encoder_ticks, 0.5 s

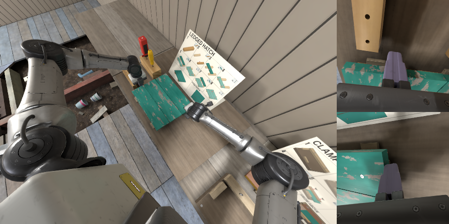R joints 70 6 -101 89 51 -62 -73, 490 112 68, 31 26 -92, -17 -93 -32, 0. L joints 76 74 -107 98 81 -61 101, 431 493 66, 0 1 -100, 96 -26 0, 0. Torso joints 344. Base. Head 41 68. Camera 203 38 708, 28 25 -93, 66 -75 0
2848,2122,897,3065,2624,1342,1217,0,2914,2894,832,3161,2964,1357,3201,0,344,0,0,2048,2516,2819

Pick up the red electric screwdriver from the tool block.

2857,2223,939,3244,2594,1359,1278,0,2982,2955,898,3211,2978,1249,3171,48,344,0,0,2048,2516,2819
